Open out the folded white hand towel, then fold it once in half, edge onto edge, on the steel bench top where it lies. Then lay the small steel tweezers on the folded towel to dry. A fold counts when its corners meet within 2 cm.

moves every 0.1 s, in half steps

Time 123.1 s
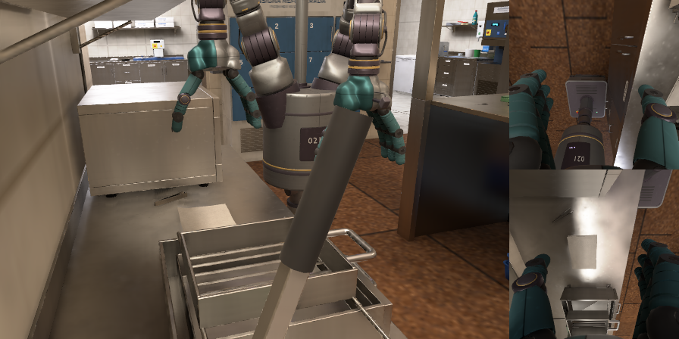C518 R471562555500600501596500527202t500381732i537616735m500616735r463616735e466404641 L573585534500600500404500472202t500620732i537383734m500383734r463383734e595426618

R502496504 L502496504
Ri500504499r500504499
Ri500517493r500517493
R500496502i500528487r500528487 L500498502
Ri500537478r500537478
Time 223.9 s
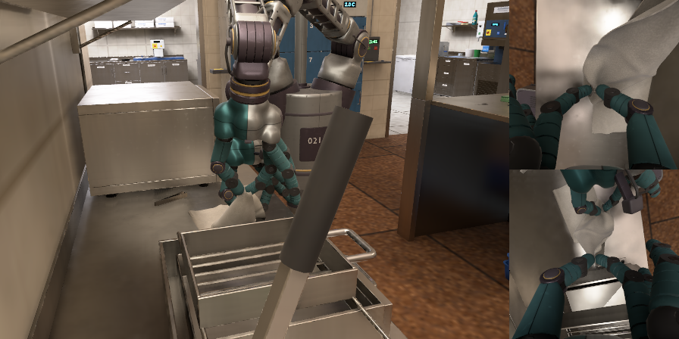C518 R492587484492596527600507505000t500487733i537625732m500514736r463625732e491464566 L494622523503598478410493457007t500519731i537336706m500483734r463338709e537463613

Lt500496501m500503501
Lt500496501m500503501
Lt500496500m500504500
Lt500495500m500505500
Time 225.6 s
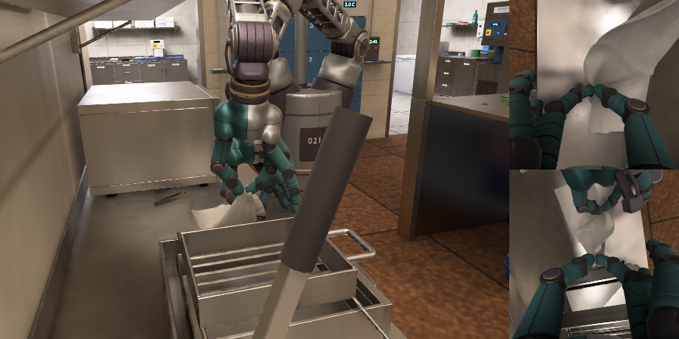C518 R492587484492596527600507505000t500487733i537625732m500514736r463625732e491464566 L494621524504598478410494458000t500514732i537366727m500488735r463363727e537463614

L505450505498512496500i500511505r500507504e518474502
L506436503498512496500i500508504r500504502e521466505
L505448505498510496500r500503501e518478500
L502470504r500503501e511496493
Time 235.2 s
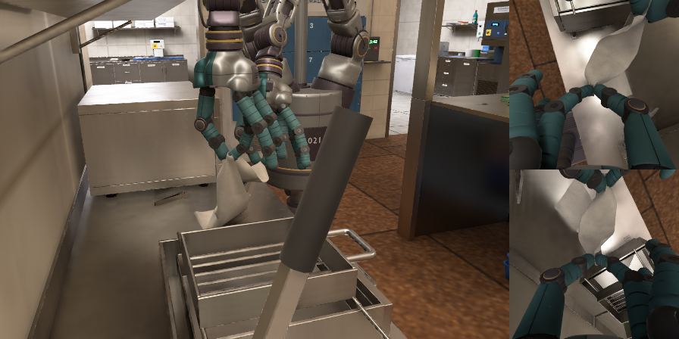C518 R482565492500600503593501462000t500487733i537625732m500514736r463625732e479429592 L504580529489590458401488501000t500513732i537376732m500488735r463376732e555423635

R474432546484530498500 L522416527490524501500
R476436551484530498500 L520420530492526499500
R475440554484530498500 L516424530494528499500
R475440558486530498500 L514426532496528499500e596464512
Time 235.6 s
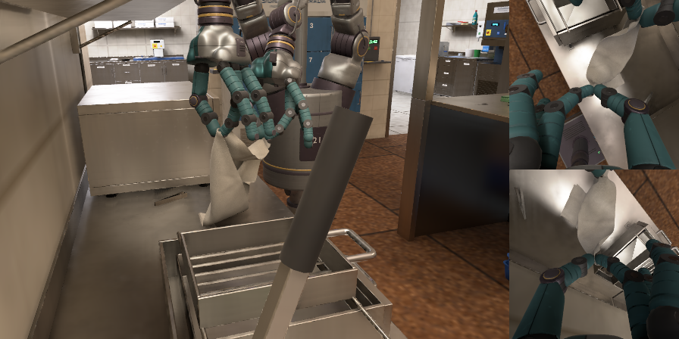C518 R476552501500599488581493442000t500487733i537625732m500514736r463625732e475414611 L507563535480586454403489521000t500513732i537376732m500488735r463376732e570411644

R476440562486530500500 L514424534496528499500e600468511
R476440566486530500500 L513422539496528499500e602472513
R475440570486532500500 L511424541496528501500e606478513
R475440570486532500500 L511426539494530501500e606484511
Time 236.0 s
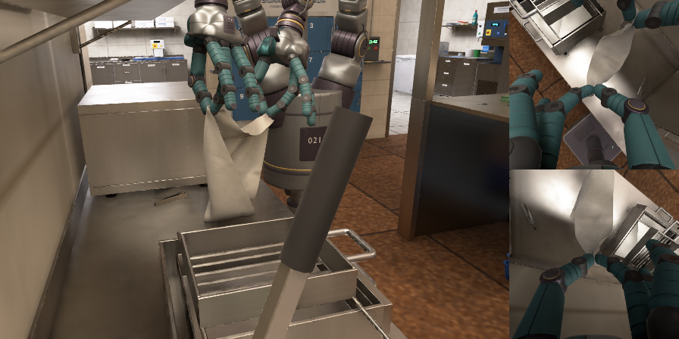C518 R470540514496597476565484426000t500487733i537625732m500514736r463625732e471404634 L509547543471584454409492541000t500513732i537376732m500488735r463376732e589404650

R476444568486530500500 L511428537494530501500
R478448565486530500500 L509432537496530501500
R476452566488530500500 L507440539498528500500
R476456568490526499500 L502444544498524500500
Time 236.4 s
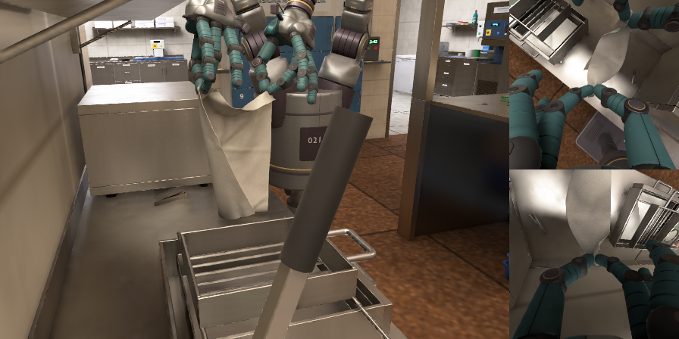C518 R465530527490593465547474416000t500487733i537625732m500514736r463625732e466400658 L511533551463582456420495560000t500513732i537376732m500488735r463376732e608401656

R473458572494520499500 L496446549500518500500t500481491
R471462576498516498500 L491454556500514498500
R472466580500516498500 L486460560500514498500
R472472582500516498500 L482464563500514498500
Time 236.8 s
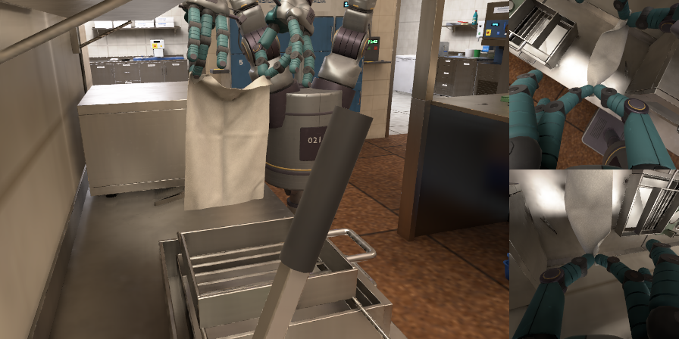C518 R459522543486591462534468412000t500487733i537625732m500514736r463625732e462400679 L509524562459581459427498569000t500513732i537376732m500488735r463376732e616398664

R474474582498516498500 L484468563500512498500
R478476577500514498500 L485470558502512498500
R480478567500512498500 L486474552502510498500
R489486538502508500500 L494484531502506500500
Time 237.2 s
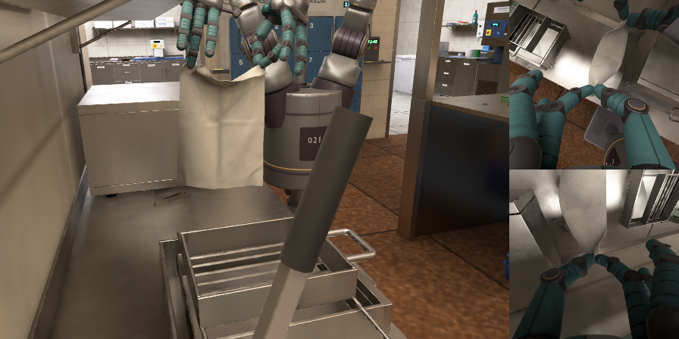C518 R454517558484590460524464410000t500487733i537625732m500514736r463625732e460403698 L506518574458582461433501574000t500513732i537376732m500488735r463376732e619397671

R496494515
hold
R502498498
Lt500485494i500501501m500522490r500501500
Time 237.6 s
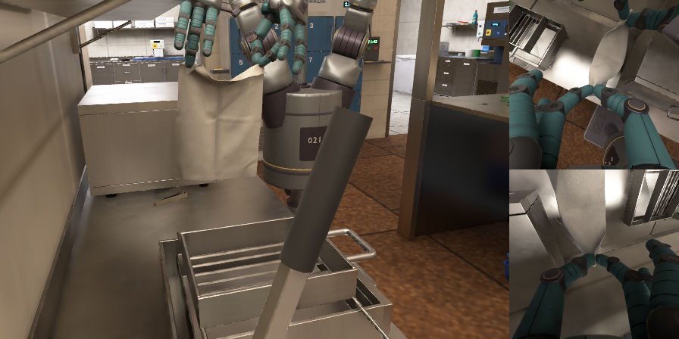C518 R453517559483591461523465409000t500487733i537625732m500514736r463625732e461403699 L505517574457582462434500575000t500513732i537376732m500488735r463376732e620397671

Lt500490496i500502501m500515494r500502501
R503494508 L501494510t500491496i500501501r500501500
R503494508 Lm500515494
L501496506i500499499r500499499
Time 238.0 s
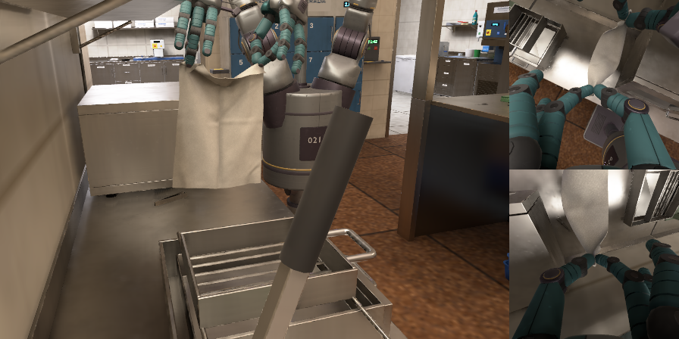C518 R453517560483591461523466409000t500487733i537625732m500514736r463625732e461403699 L505517575457582462434500575000t500513732i537377733m500488735r463378733e620397672

hold
R502496502
Lr500499500
hold
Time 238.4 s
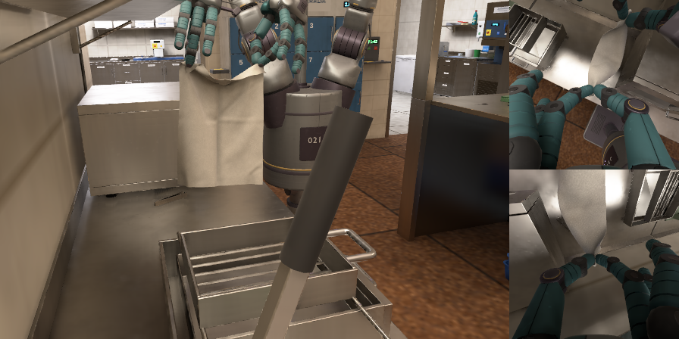C518 R453517560483591462523466409000t500487733i537625732m500514736r463625732e461403699 L505517575457582462434500575000t500513732i537376732m500488735r463376732e620397672

hold
hold
hold
hold
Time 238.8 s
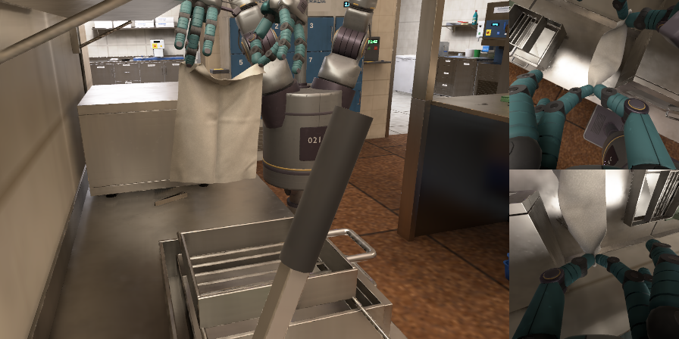C518 R453517560483591462523466409000t500487733i537625732m500514736r463625732e461403699 L505517575457582462434499575000t500513732i537376732m500488735r463376732e620397672

hold
hold
hold
hold
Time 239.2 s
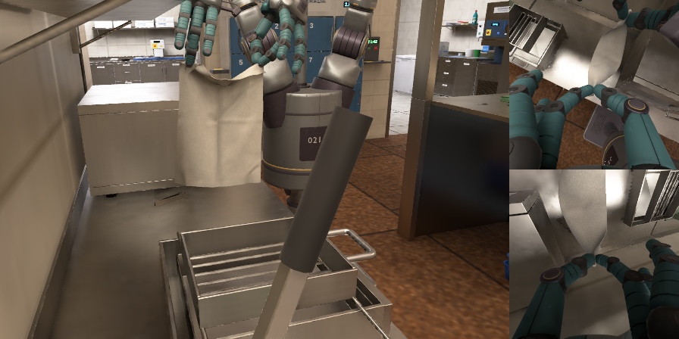C518 R453517560483591462523466409000t500487733i537625732m500514736r463625732e461403699 L505517575457582462434499575000t500513732i537376732m500488735r463376732e620397672

hold
hold
hold
hold
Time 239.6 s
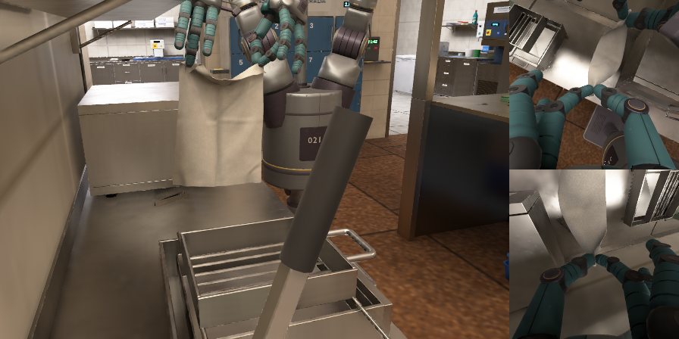C518 R453517560483591462523466409000t500487733i537625732m500514736r463625732e461403699 L505517575457582462434499575000t500513732i537376732m500488735r463376732e620397672

hold
hold
hold
hold
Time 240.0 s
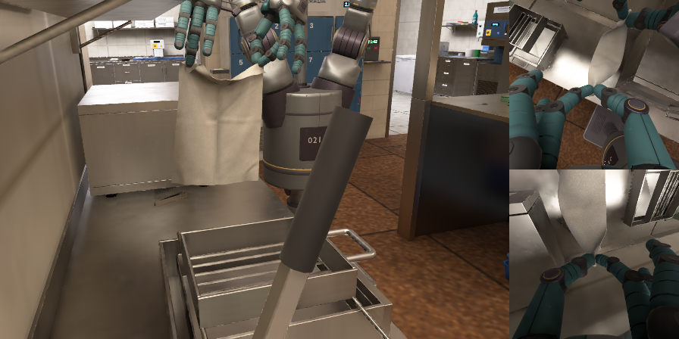C518 R453517560483591462523466409000t500487733i537625732m500514736r463625732e461403699 L505517575457582462434499575000t500513732i537376732m500488735r463376732e620397672

hold
hold
hold
hold
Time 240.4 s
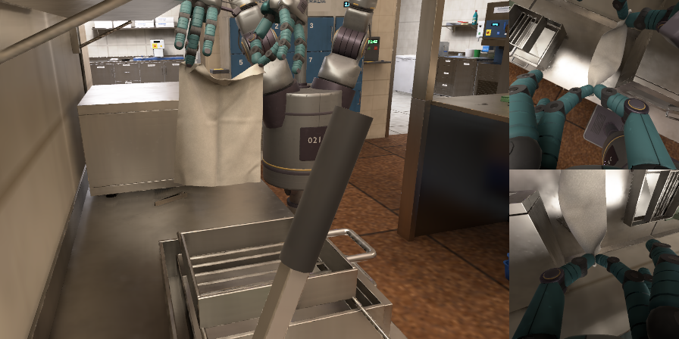C518 R453517560483591462523466409000t500487733i537625732m500514736r463625732e461403699 L505517575457582462434499575000t500513732i537376732m500488735r463376732e620397672

hold
hold
hold
hold
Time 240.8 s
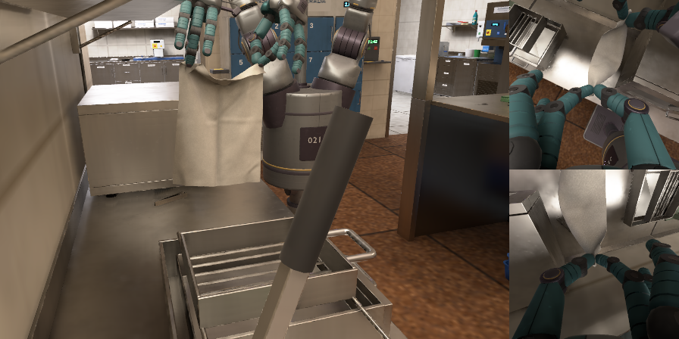C518 R453517560483591462523466409000t500487733i537625732m500514736r463625732e461403699 L505517575457582462434499575000t500513732i537376732m500488735r463376732e620397672

hold
hold
hold
hold
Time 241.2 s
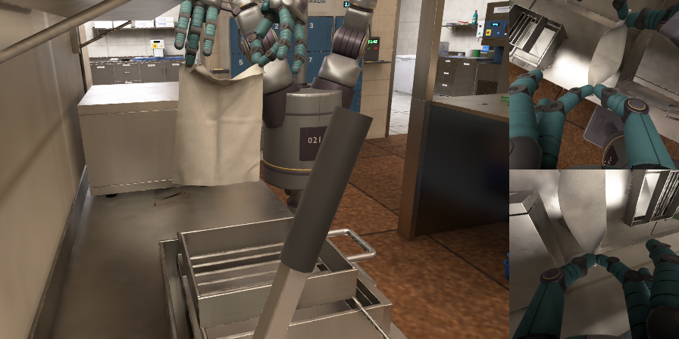C518 R453517560483591462523466409000t500487733i537625732m500514736r463625732e461403699 L505517575457582462434499575000t500513732i537376732m500488735r463376732e620397672

hold
hold
hold
hold
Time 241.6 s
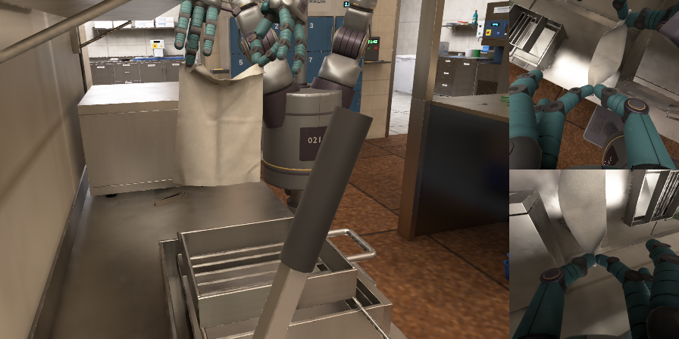C518 R453517560483591462523466409000t500487733i537625732m500514736r463625732e461403699 L505517575457582462434499575000t500513732i537376732m500488735r463376732e620397672

hold
hold
hold
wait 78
R502512516500502498500 L504512518498500498500
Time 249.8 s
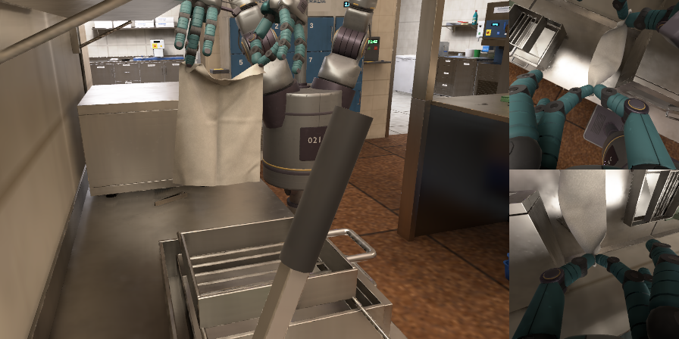C518 R453517560483591462523466409000t500487733i537625732m500514736r463625732e461403699 L505517575457582462434499575000t500513732i537376732m500488735r463376732e620397672

R502528530498504496500 L508528531
R503540538498506496500 L509538539496500499500t500489496m500516493
R502540534498506496500 L509538535496498499500
R506546513497508494500 L510546517498496496500t500488495i500499500m500519492
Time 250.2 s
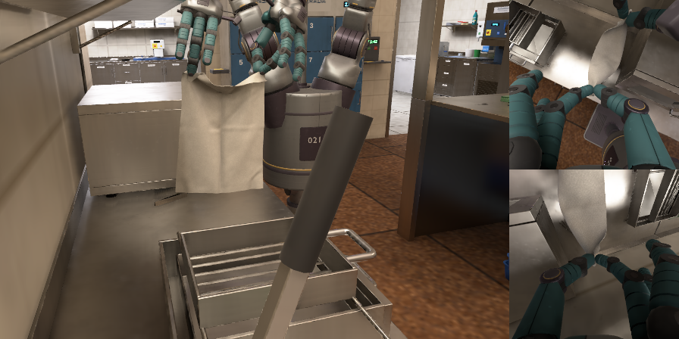C518 R453525566484591461519464409000t500487733i537625732m500514736r463625732e462403702 L506525581458581460434502575000t500513732i537376732m500487735r463376732e618395675

R507552491499508490500 L511552495499496494500t500486494m500522490
R510554468500510488500 L511556472499498494500t500491496i500501501m500515494r500501500e463506460
R511552458500510488500 L511552460499498494500t500489495i500501501m500518492
R514550454499512490500 L515550456499494496500t500487494i500501500m500521491
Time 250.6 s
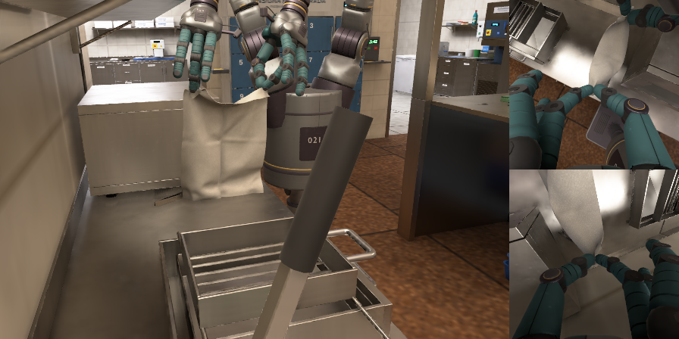C518 R455537560488592462509463408000t500487733i537625732m500514736r463625732e462401690 L508537576461583459433505574000t500513732i537376733m500487735r463377732e610397668

R516548454499514490500 L515550456499492496500t500485493m500523489r500499500
R516548452498516488500 L516550452499492494500t500483492m500526487
R515552448500518486500 L515550448501490492500t500482491i500499500m500528486
R515554444500520488500 L515552446501490494500t500481491m500530485
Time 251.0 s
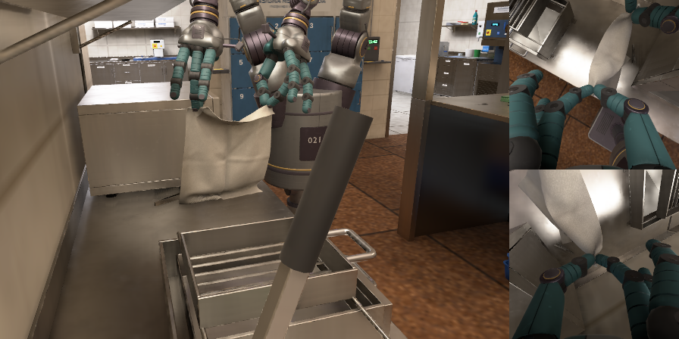C518 R458549549491593464494464407000t500487733i537625732m500514736r463625732e464399668 L511549566467585459429506570000t500512732i537376732m500488735r463376732e600400658

R517554441500518488500 L515552444501490494500
R519552443500518488500 L517552443499490494500
R517550445498518488500 L515550448499490494500
R514546450499516490500 L514546452499492494500
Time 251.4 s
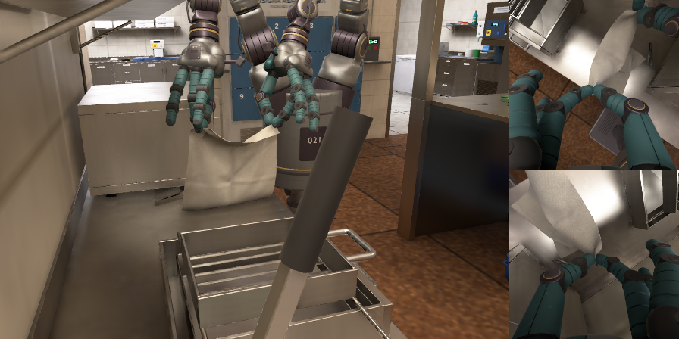C518 R461561537495595468478468408000t500487733i537625732m500514736r463625732e466402646 L514561554473587459425508566000t500512732i537376732m500488735r463376732e590405647

R513538458499514490500 L513538458499492494500
R509520475 L509520477
hold
R503492506496500501500 L502492504
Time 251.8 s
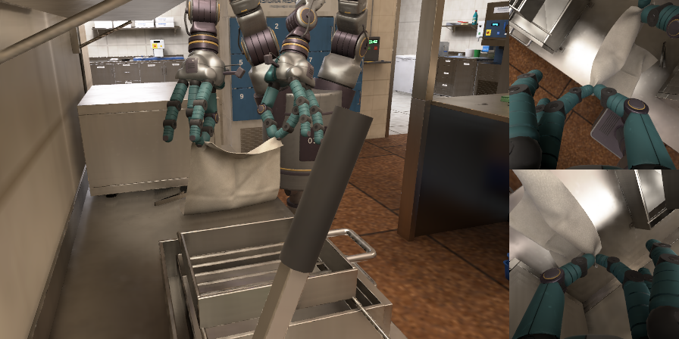C518 R462568530497595469470470409000t500487733i537625732m500514736r463625732e467405636 L516567547476588459423509563000t500512732i537376732m500488735r463376732e585409642

R503492508
Lt500486493i500501500m500523489r500501500
R502498500 Lt500491496i500503501m500515494r500502501
Li500501500
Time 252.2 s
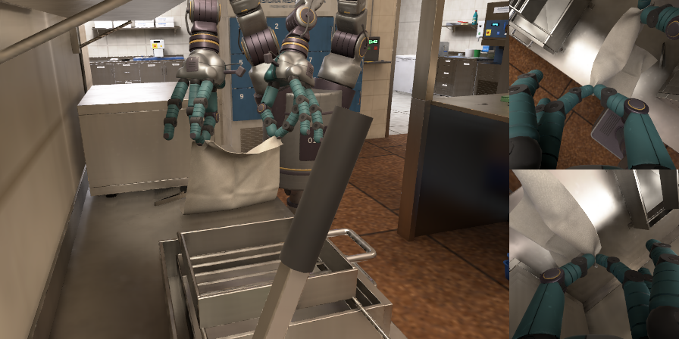C518 R462567531497595468470468410000t500487733i537625732m500514736r463625732e467404637 L515567547476588458423510563000t500513732i537377733m500488735r463377733e584408643

R502496500 L502496502r500499500
R502496500 L502496500
R502496500 L502498498i500499500
R502498500 L502498498
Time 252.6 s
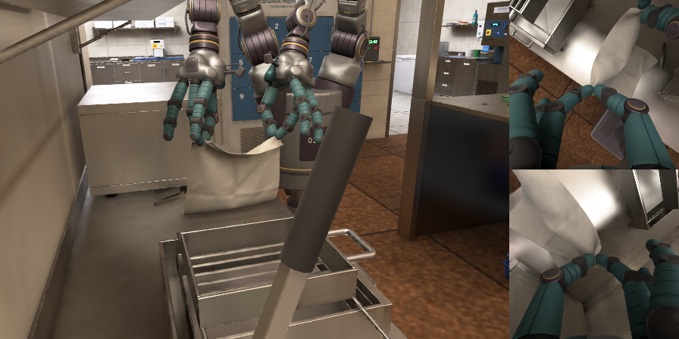C518 R462567530497595468470468410000t500487733i537625732m500514736r463625732e467405636 L515567547477588458423510563000t500513732i537377733m500487735r463376733e584409642

Li500499500
hold
hold
hold
